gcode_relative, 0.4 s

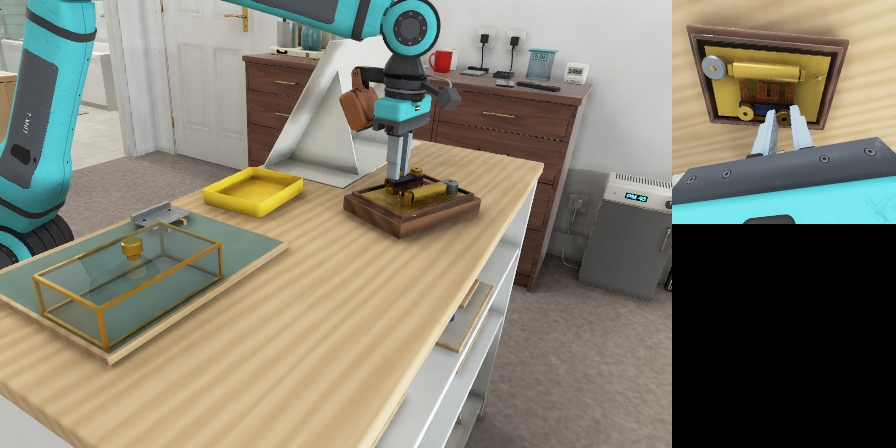R 806 200 76, 0 0 -100, -15 -99 0, 18. Camera 1044 -549 334, -38 82 -42, 90 44 5

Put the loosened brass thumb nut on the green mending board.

G91 G1 X6.3 Y-8.8 Z10.4 A0.0 B0.0 C-4.5 S11.7
